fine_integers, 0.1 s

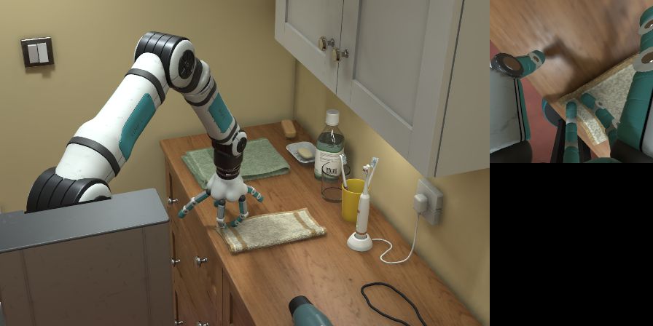R 490 -424 883, 9 0 -100, -99 -3 -9, 62, tips 0 -70 146, 112 -37 129, 14 19 146, -14 19 146, -111 -36 130. Camera -1036 70 1982, 82 -29 -50, -33 -94 1
48991,-42398,88309,-22091,21340,-997,6212,0,-6955,14638,11174,-3656,12910,1422,1921,14617,-1394,1922,14626,-11125,-3596,12956

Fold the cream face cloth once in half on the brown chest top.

48691,-42497,90873,-22086,21334,-1000,6240,0,-6975,14636,11200,-3672,12885,1418,1914,14615,-1379,1884,14636,-11107,-3579,12956
